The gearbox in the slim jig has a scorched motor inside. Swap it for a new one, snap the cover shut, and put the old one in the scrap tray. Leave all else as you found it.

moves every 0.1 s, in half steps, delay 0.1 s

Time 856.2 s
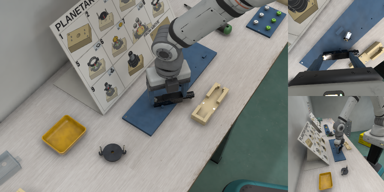C553 R522731419508600503596492528085e573600394

R498504499499486502500
R498502499499486502500
R498500501499482502500
R498498501499480502500
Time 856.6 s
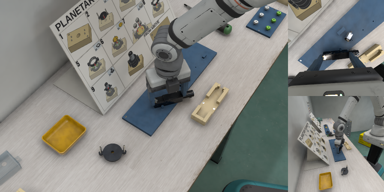C553 R522731419508600503594491533085e573600394

R500496500499482502500
R499492502499482502500
R498490501499480502500
R498488501
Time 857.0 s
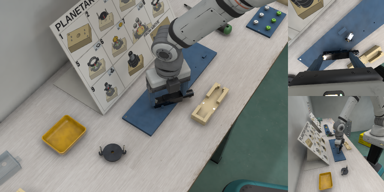C553 R522731419508600503593492535085e573600394

R498484501501480502500
R498482501502478501500
R498480501
hold
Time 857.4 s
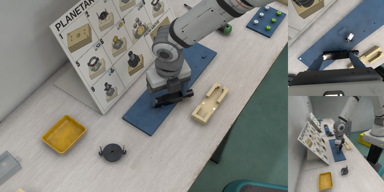C553 R522731419508600503593492536085e573600394

R498480501
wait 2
R498480501499478502500
R498478501499476502500
R498478501502476501500
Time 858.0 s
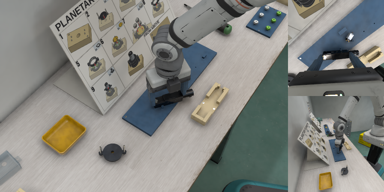C553 R522731419507600503593492537085e574600394

R498476501502476501500
R498474501
hold
R498474501
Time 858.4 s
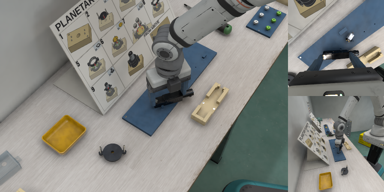C553 R522730419507600503592492539085e574599394

hold
hold
R498474501502474501500
R499474502502470501500
R499472504502470501500
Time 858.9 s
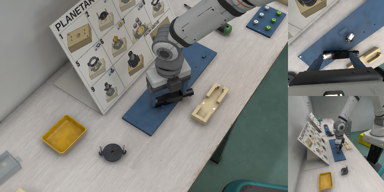C553 R522730418507600503591492540085e574599394

R499470504502470501500
R499470504
hold
hold
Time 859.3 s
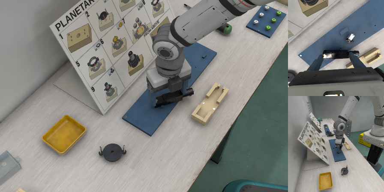C553 R522729418507600503590493542085e575599394

R499472504
hold
R499478504502478501500
R499484504502480501500
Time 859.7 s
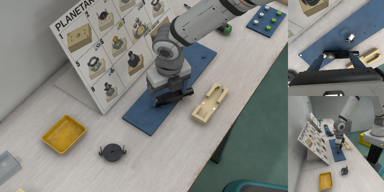C553 R522729418507600503590493542085e574599394

R499488504502482501500
R499494504502484501500
R499498504502486501500
R499504502502492501500
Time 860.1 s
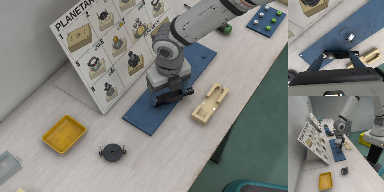C553 R522729419507600503591493542085e574599394

R499506502502496501500
R499508502502498501500
R499510502500500500500
R499510502500504500500
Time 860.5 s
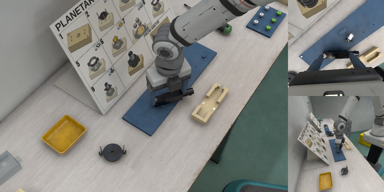C553 R522729419507600503592492538085e574599394

R499512502500506500500
R501514502500508500500
R501514502
R501516502499504502500
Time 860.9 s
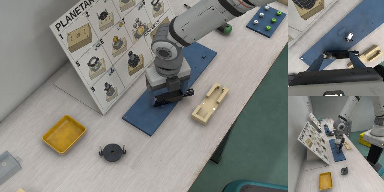C553 R522730419507600503594492534085e573600394

hold
R501508502
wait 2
R501506502
R501504502501500496514
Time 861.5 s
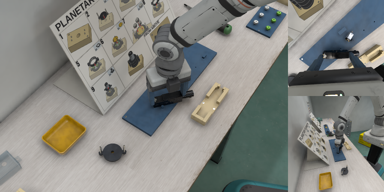C553 R522730419506600502594494533085e574600394

R501504502501500496511
hold
hold
R502498499
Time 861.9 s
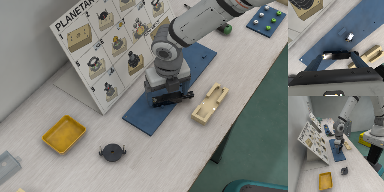C553 R522731419507600503594492533096e573600394

R502492499
R502488501
R500484500
R500484500500498500500
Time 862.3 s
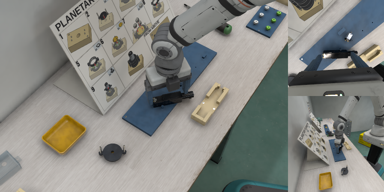C553 R522728419508600503594492533096e574599394

R502492501499484502500
R504498501499472502500
R504500501498466499500
R504500501498464499500
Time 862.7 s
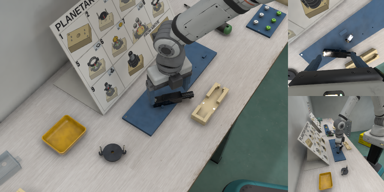C553 R523727419506600503587493550096e575598393

R504500501498464501500
R504498501498464501460
R504498501499464502460
R504500501499464502460
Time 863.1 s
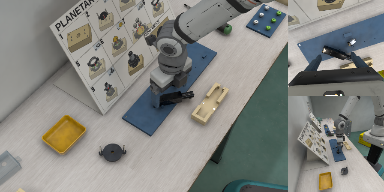C553 R523727419504600504570494571089e577597394

R504500501498464499460
R504500501498464499460
R504500501498466501463
R504498501498466501500
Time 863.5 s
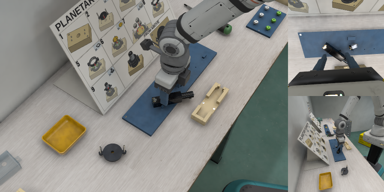C553 R524727419503600503548496588053e577597394

R504498501500464500500
R504500501500464500500
R504500501498464501500
R504500501498466501500
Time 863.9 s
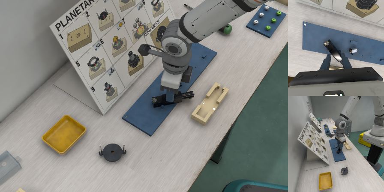C553 R525727419501600503522497598034e578596394

R504500501498466499500
R502500501498464499500
R502500501498464501500
R504500499499464502500
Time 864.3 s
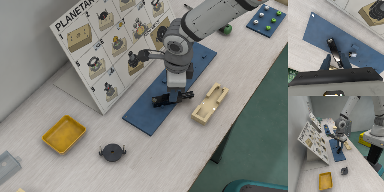C553 R526727419501600502498498600034e578596394

R504498499499464502500
R502500501498468501500
R502508501498480499500
R502514501
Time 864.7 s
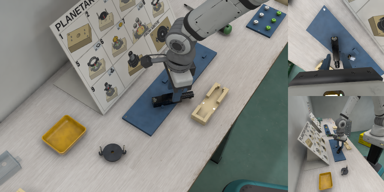C553 R527728419500600500473500596034e579596395

R500518500
R502516501
R500510500
hold
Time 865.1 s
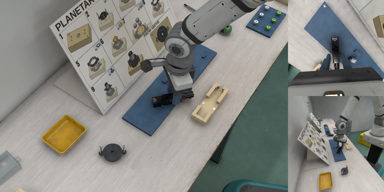C553 R527731419500600500472500596034e577597396

hold
hold
R500500500500500500466
hold
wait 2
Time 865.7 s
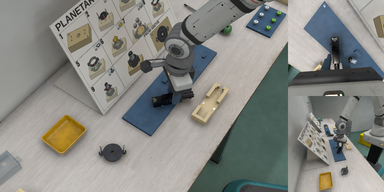C553 R527731419500600500472500596023e577598396

hold
hold
R500498500500502500500
R500498500500504500500
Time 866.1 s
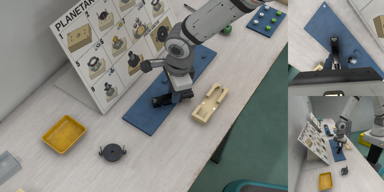C553 R527731419500600500473500596022e577598396

R498498499500504500500
R492498498
R488498497
R488500497
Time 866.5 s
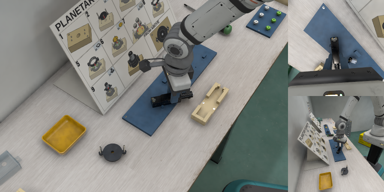C553 R525731419500600500475500597022e576598396

R488500497
R488500497
R490500497
R496500499500496500500
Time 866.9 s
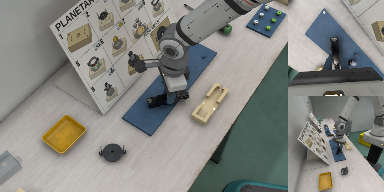C553 R523731418500600500475500597022e575599395

R500500500500492500500
R500500500499488502500
R500500500499488502500
R500500500500488500500
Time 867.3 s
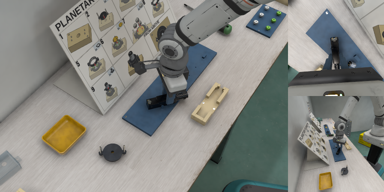C553 R523731418500600500469500595022e575599395

R500498500500486500500
R500496500500484500500
R500492500500486500500
R500490500500486500500
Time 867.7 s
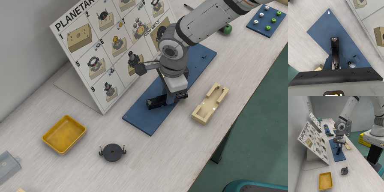C553 R523731418500600500465500594022e575599395

R499488502502484501500
R499484502502484501500
R500482500500484500500
R500480500500482500500
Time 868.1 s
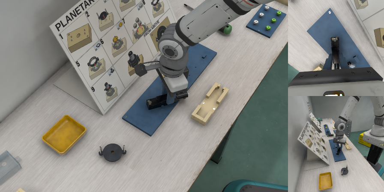C553 R523731418500600500463500593022e575599395

hold
R500480500
hold
hold
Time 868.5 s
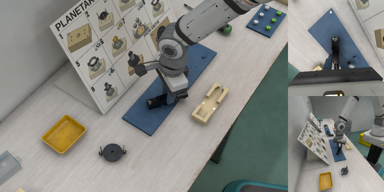C553 R523731418500600500461500592022e575599395

R500486500501492502500
R500490500499496502500
R500494500500498500500
R500498500502502501500
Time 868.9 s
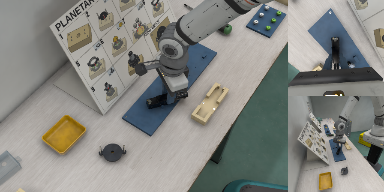C553 R523731418500600500463500593023e575599395

R500500500502506501500
R500500500500508500500
R500502500500512500500
R500504500499514502500
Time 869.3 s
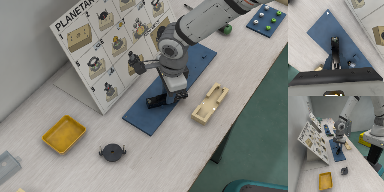C553 R522730418500600501470499595022e575599395

R502506501
R504504501500504500514
R502502501501502498508
hold
